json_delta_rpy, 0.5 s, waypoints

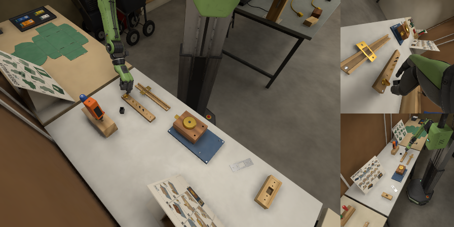R 232 -410 78, 35 -26 -90, 60 80 0, 17, tips 15 24 125, 15 69 126, 6 44 75, -10 40 66. Base. Camera 827 -103 806, -54 -5 -84, -10 99 1

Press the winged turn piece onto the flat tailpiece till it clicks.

{"arm": {"position": {"x": -0.5, "y": -0.2, "z": -14.9}, "grip": 0.13, "thumb": {"thumb_x": -0.5, "thumb_y": 3.7, "thumb_z": 0.0}, "index": {"index_x": -0.6, "index_y": -2.6, "index_z": -0.3}, "middle": {"middle_x": 0.0, "middle_y": -0.1, "middle_z": 0.2}, "ring": {"ring_x": 0.0, "ring_y": 0.0, "ring_z": 0.7}}}
